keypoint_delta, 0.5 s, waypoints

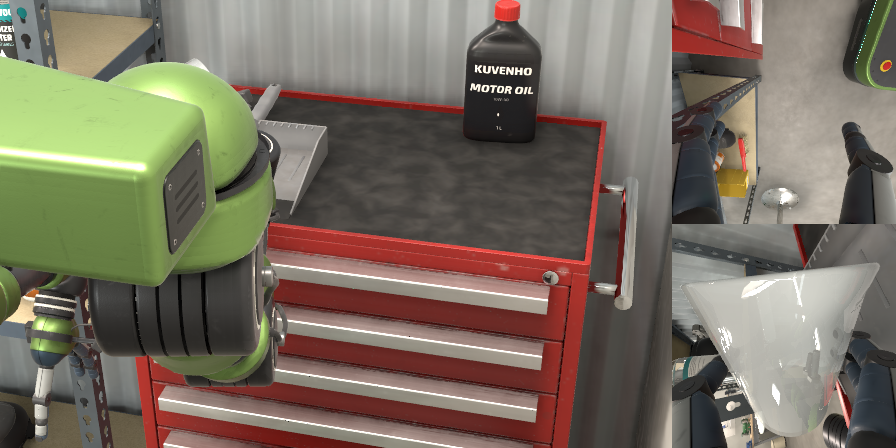R -254 694 1505, -47 35 81, 37 91 -18, 103, tips 0 -59 146, 12 61 147, -12 60 147. L -419 1068 1305, 0 100 0, -25 0 -97, 126, tips 0 75 145, 12 -74 147, -12 -74 147. Camera 1762, -1 51 86, 100 1 0

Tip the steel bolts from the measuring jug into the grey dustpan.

R501499499506514497495487503t500534499i500472501m500472501 L500500500500500499500499499
